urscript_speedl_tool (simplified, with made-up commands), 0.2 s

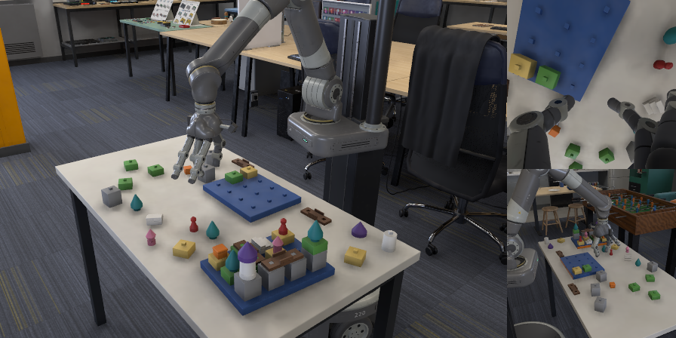R -139 569 1265, 1 100 0, -49 1 -87, 59, tips 0 -42 176, 30 125 157, 0 40 178, -30 124 157. Base. Camera 684, 0 42 91, 100 0 0

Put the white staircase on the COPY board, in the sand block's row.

speedl(in_tool([-0.029, 0.098, 0.000, 0.00, 0.00, -1.26]), a=5)
rq_move(156)
set_thumb([0.000, 0.000, 0.000])
set_index([0.000, 0.000, 0.000])
set_middle([0.000, 0.000, 0.000])
set_ring([0.000, 0.000, 0.000])
set_base([0.000, 0.000, 0.00])
